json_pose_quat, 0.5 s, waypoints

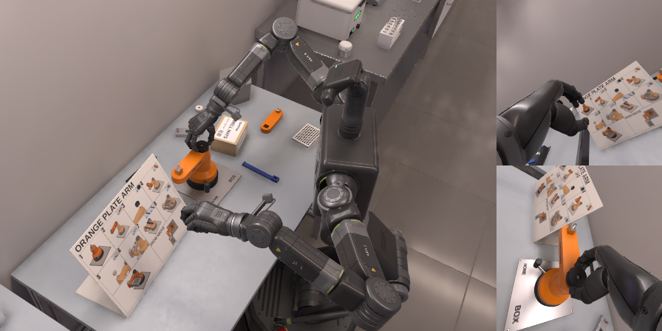R 482 -104 187, -1 0 -100, 78 62 0, 40, tips 14 18 124, 24 73 126, 6 74 125, -10 41 58, -21 41 52. L 400 371 372, 51 -14 -85, -82 22 -53, 30, tips 15 -24 124, 24 -69 126, 6 -69 125, -10 -40 66, -22 -40 59. Base. Camera 222 1128 1423, 5 -69 -73, -99 -14 7
{"right": {"position": [0.482, -0.104, 0.187], "rotation": [0.005, -0.434, -0.901, 0.000], "gripper": 0.040, "thumb": [0.014, 0.018, 0.124], "index": [0.024, 0.073, 0.126], "middle": [0.006, 0.074, 0.125], "ring": [-0.010, 0.041, 0.058], "little": [-0.021, 0.041, 0.052]}, "left": {"position": [0.400, 0.371, 0.372], "rotation": [0.168, -0.585, 0.763, -0.219], "gripper": 0.030, "thumb": [0.015, -0.024, 0.124], "index": [0.024, -0.069, 0.126], "middle": [0.006, -0.069, 0.125], "ring": [-0.010, -0.040, 0.066], "little": [-0.022, -0.040, 0.059]}, "base": [0.000, 0.000, 0.000]}

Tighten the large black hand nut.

{"right": {"position": [0.482, -0.105, 0.188], "rotation": [0.001, -0.801, -0.599, 0.004], "gripper": 0.026, "thumb": [0.017, 0.038, 0.119], "index": [0.022, 0.061, 0.123], "middle": [0.006, 0.062, 0.121], "ring": [-0.011, 0.042, 0.056], "little": [-0.022, 0.042, 0.051]}, "left": {"position": [0.400, 0.370, 0.372], "rotation": [0.169, -0.585, 0.763, -0.219], "thumb": [0.015, -0.024, 0.125]}}
